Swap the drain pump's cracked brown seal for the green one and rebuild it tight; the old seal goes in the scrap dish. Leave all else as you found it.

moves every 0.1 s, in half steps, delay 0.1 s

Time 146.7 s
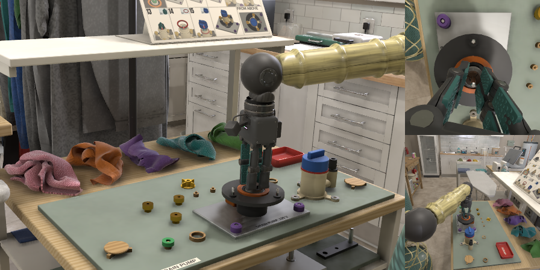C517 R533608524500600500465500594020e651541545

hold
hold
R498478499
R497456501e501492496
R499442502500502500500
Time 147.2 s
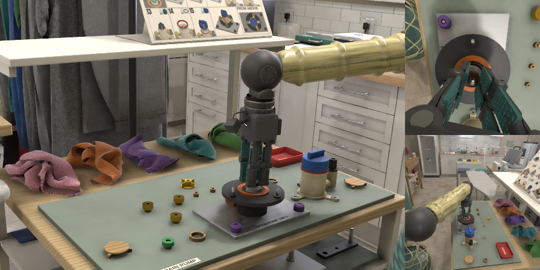C517 R533604524500600500465500594020e652540545

R503442508500504500500
R509456527501512498500
R515476549500522500500
R525500574500532500500e533520504
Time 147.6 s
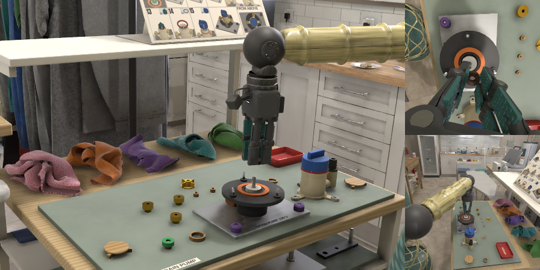C517 R535595530500600500474500597020e655538543

R532512592500538500500e538528506
R535518597501542498500e536528506
R535520597503542499500e533526504
R534518599503542499500e528524505
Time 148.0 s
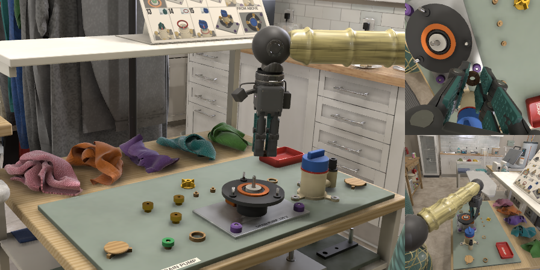C517 R542598550500600499504501600020e662544544

R534516599502544501500e525520503
R532516599502544501500e521518502
R533516597503542499500e516518502
R534516599503544499500e511518504
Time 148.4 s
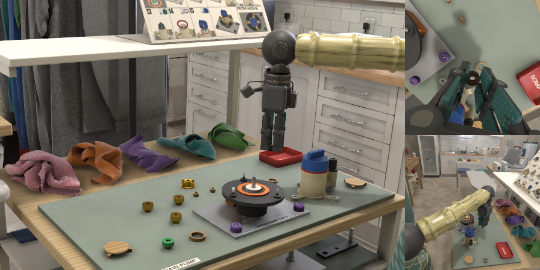C517 R550602572500600499536501593020e667548545

R533516601503544499500
R531516600502542501500
R530516598502542501500
R530516593503542499500e493512508
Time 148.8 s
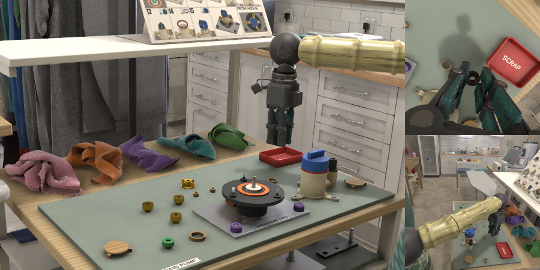C517 R557605594499600499563501577020e667551546

R528516586503538499500
R522512565503528499500
R514506540503518499500
R505502519
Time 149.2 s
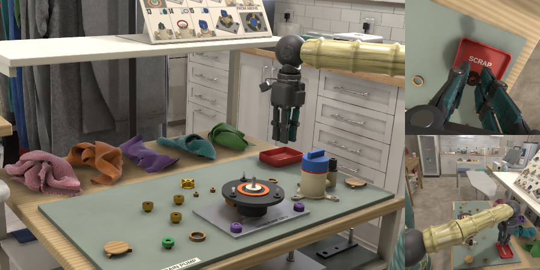C517 R562608608500600500579500562020e666552547

R500500504500502500500
hold
hold
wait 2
R497498497
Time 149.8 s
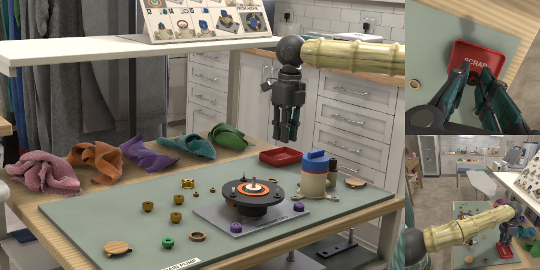C517 R562608609500600500579500561020e665552547

R497496497
hold
hold
hold
R500518506
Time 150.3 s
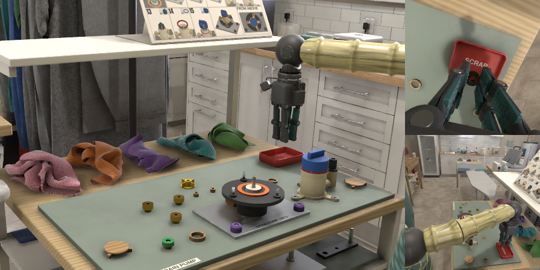C517 R562608609500600500579500561020e665552547

R497538512500502500500
R497556514e496522509
R498558510502502501500e498524510
R500548504e502520507
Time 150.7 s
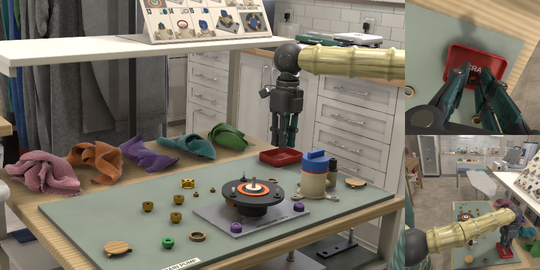C517 R562617611500600499580500560020e664556549

R500534500502500501515
R499516497500500500512
hold
hold
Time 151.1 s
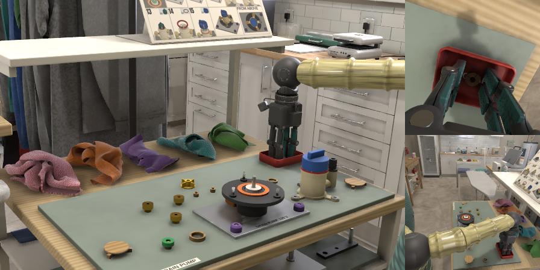C517 R562624612500600500580500560032e664557550

hold
hold
R498476499
R499450497
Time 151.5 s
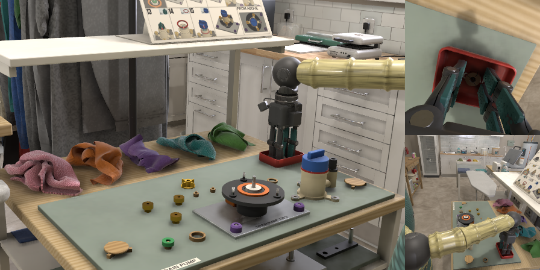C517 R562622612500600500580500560032e664556549

R493422491
R487408480e494470489
R473418455e494470489
R462446431500500500504e493472491
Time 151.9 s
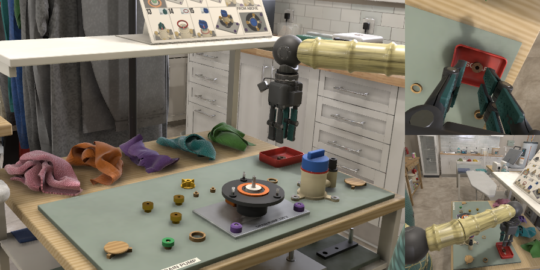C517 R559605607500600500580500560032e663550547

R454472415e490474492
R448490409e487480495
R449498407e484482496
R451502406e483482495
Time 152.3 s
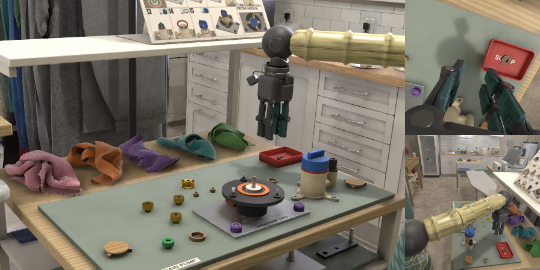C517 R548601588500600500580500560036e661545546

R452504404e478482496
R449502405e474478496
R445502405498500499503e467476496
R443500404498500499503e459474495
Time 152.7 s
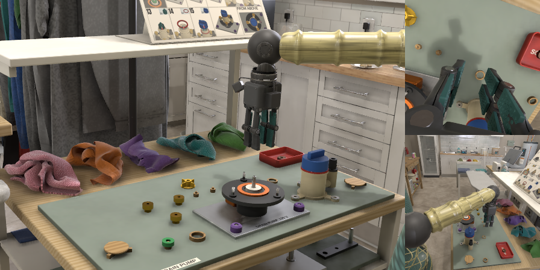C517 R537602568500600500580500560039e655540544

R441500404500500500497e455472493
R444500403e454472492
R444500403
R444502403497500501500
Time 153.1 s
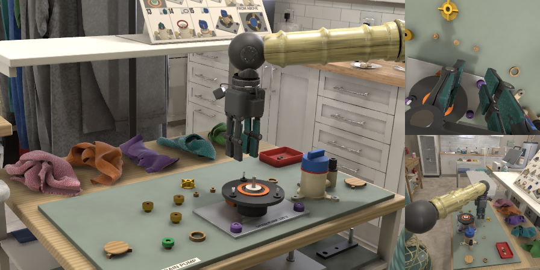C517 R525602547501600501580499560035e645533542

R444500403e445472487
R446500403e442474488
R447500404497500501505e439472485
R449500405e439472480
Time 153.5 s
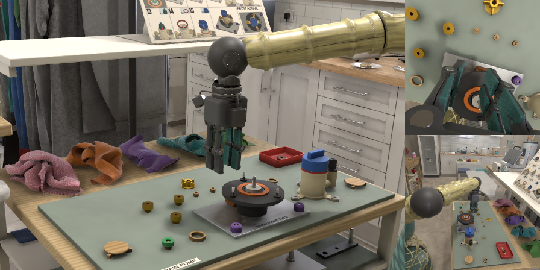C517 R514602527500600500580499560038e632527539

R448500402e435474479
R447502406e432474475
R447502406e429474472
R447502406e427476471
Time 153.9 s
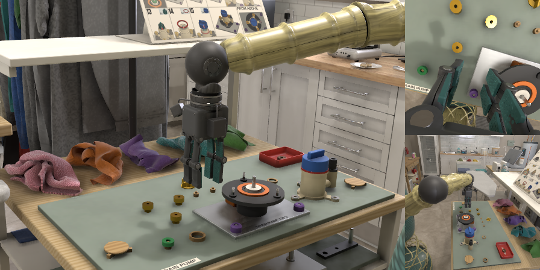C517 R503602506500600500580500560040e617520533

R447500406e426476469
R446502408500500500503e425480466
R452512419500500500503e431488468
R461522435499500502503e443494475
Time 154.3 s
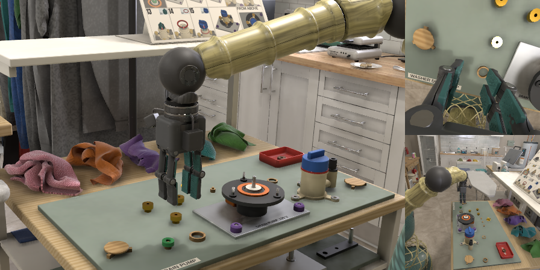C517 R491603487501600501580499560043e601516526

R478532463497500501496e463502490
R491534486e480510503
R498522499
R499508502
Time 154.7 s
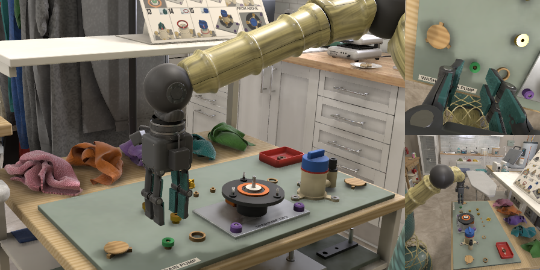C517 R488609482501600500580500560040e595517525

R500500500
hold
R500500500
hold
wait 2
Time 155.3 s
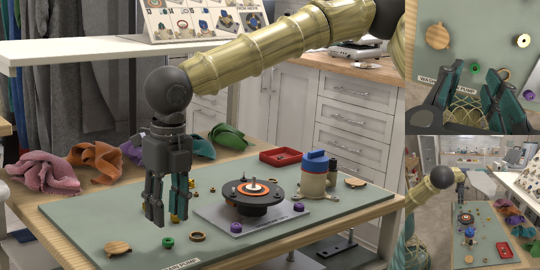C517 R488609482500600500580500560040e595517525

hold
R502500501
hold
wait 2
R499516502
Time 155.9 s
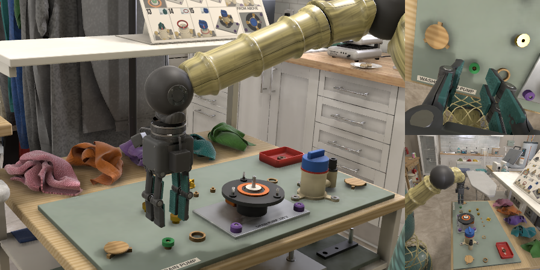C517 R489609482500600500580500560040e595517525

R500532504
R503546503e492516510
R506550502e491518512
R504544501e490514509
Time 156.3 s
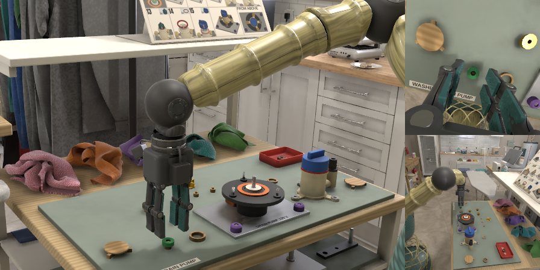C517 R489618483500600500580500560039e594520527

R501532503e491510505
R500516500e497506503
hold
R501498498
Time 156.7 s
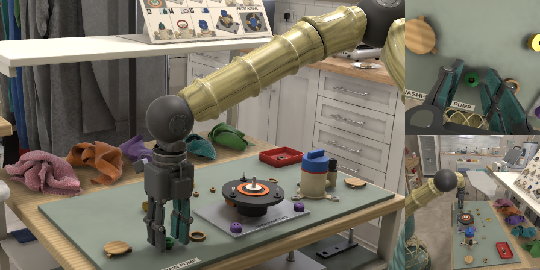C517 R489623483500600500580500560040e592521527

R501498498502500501476
hold
R500500500
hold
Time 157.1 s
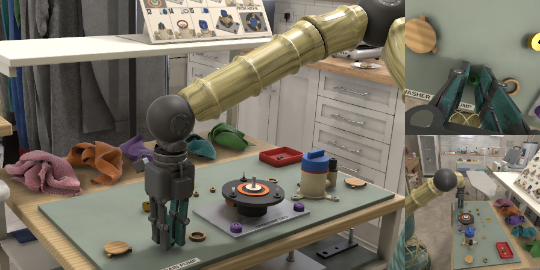C517 R489623483500600500580500560020e592521527

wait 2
R500478500
R503456503
R515438512e536486501
R529436524e553490512
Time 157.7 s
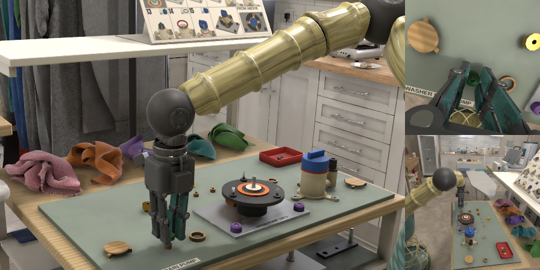C517 R490616484500600500580500560020e597518526

R551444546e576494519
R566454561e592500523
R575462566e597508525
R574466568e596510523
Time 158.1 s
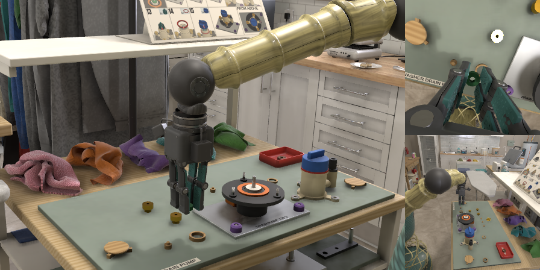C517 R502605494499600500580501560020e616518531

R574466568e595514520
R574464568e594518518
R575464572e595520516
R574466574e592524513
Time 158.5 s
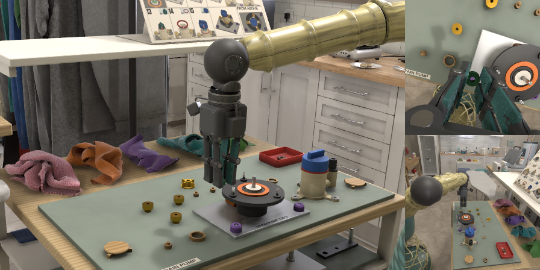C517 R518597509499600500580501560020e637522536

R570472568e582526509
R560482556e568524507
R540506535
R519530516
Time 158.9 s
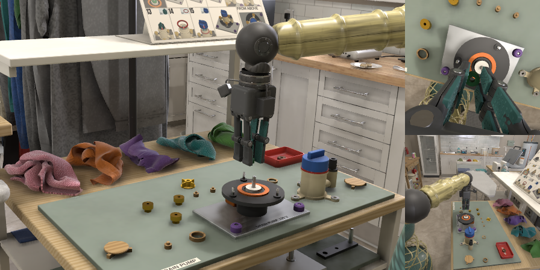C517 R532592523499600500580501560020e652528538

R505542504
R500536500
R498522499
hold
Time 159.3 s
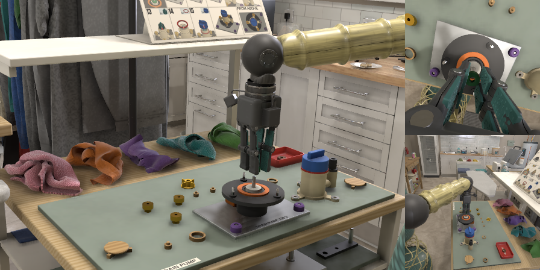C517 R533600524500600500580500560020e652530539

hold
hold
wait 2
R500504500
R499508502
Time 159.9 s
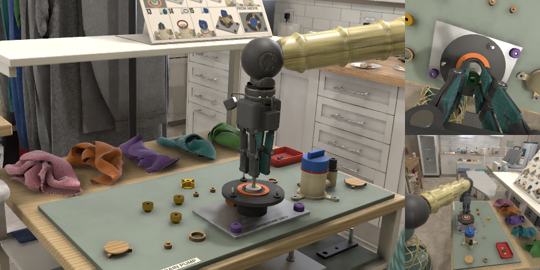C517 R533601524500600500580500560020e652530539

R499512502
R499512502e500510506
R500510500
R498510499
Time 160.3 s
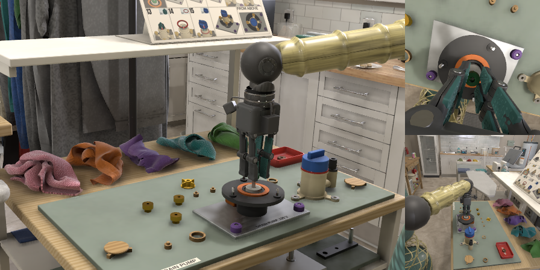C517 R533603524500600500580500560020e651531540

R498510499
R498510499
R500510500
R500512500
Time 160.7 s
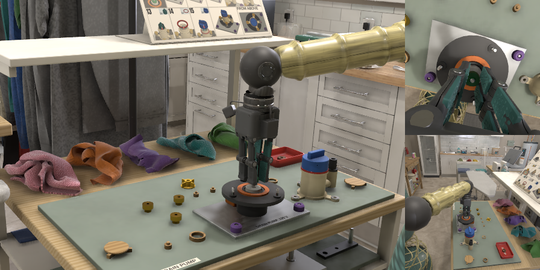C517 R533606524500600500580500560020e651532540

R500510500
R501510498
R501510498
R500510500
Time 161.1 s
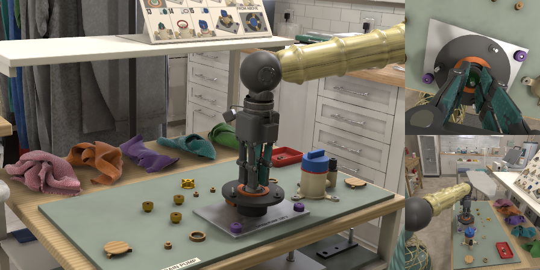C517 R533608524500600500580500560020e651532541

R500506500
hold
hold
R500500500
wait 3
R498500499500500500516
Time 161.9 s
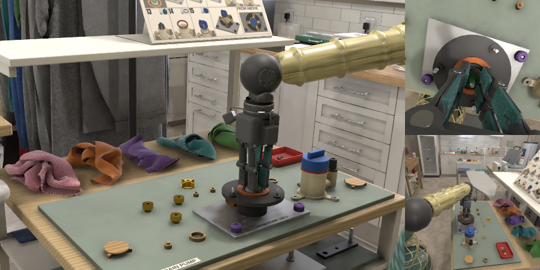C517 R533609524500600500580500560020e651532541

hold
hold
hold
hold
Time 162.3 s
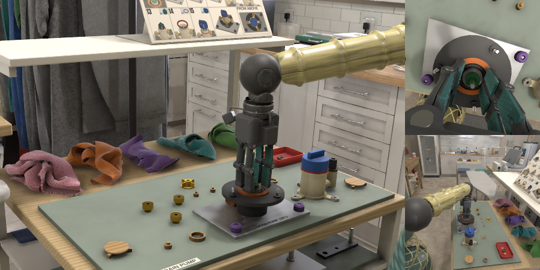C517 R533609524500600500580500560036e651532541

hold
R501482498
R500462500500498500500
R494450504500494500500
R485452511500488500505e491492496
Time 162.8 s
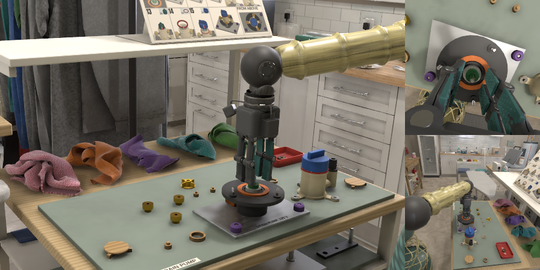C517 R533602525500600500579500561036e651530539

R470470527500478500500e476502506
R457494543500468500500e461510512
R446514556500458500500e448518518
R436524563500452500503e441524520
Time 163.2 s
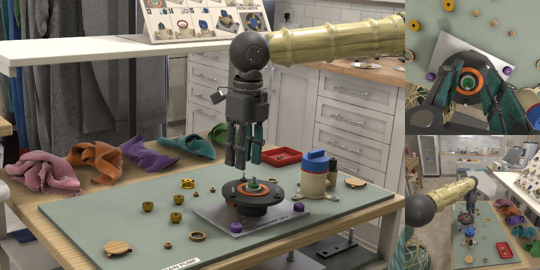C517 R524599533500600500563500578041e644532541

R433528566500448500500e436526520
R433530566502448501503e434528519
R433528566502448501500e435530517
R434528564502448501500e436532516
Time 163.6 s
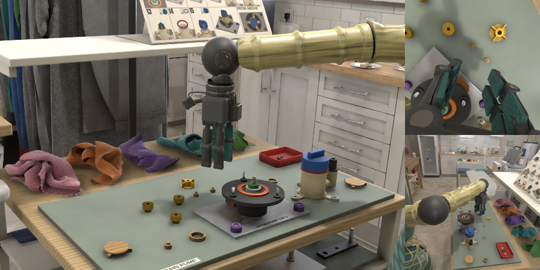C517 R510605548501600499529500596047e629538546

R437526557501452503500
R446522550501460503500
R458516535502470501500
R472512523502480501506
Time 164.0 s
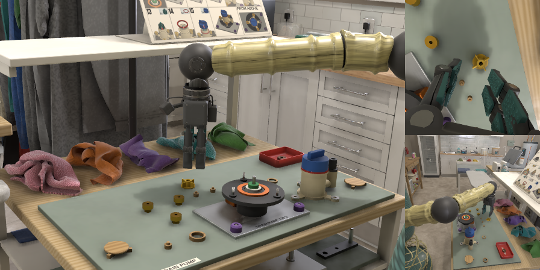C517 R498610559501600499499501600047e617543547

R486506509
hold
R498498499502500501496
R498498499
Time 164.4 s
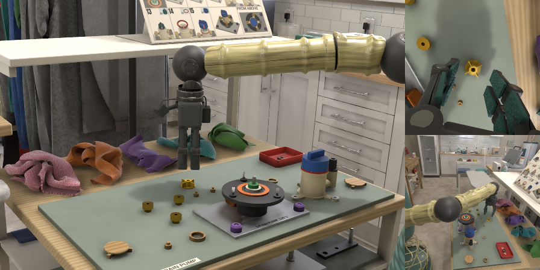C517 R496611560500600500495500600049e615543547

hold
hold
R502516501e504512506
R502532501e505520510
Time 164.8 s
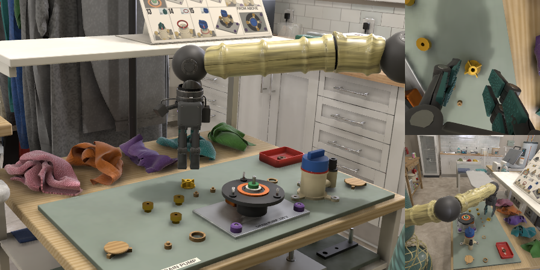C517 R496612560500600500495500600049e616544548

R501546503
R502548501
R501542498
R501532498
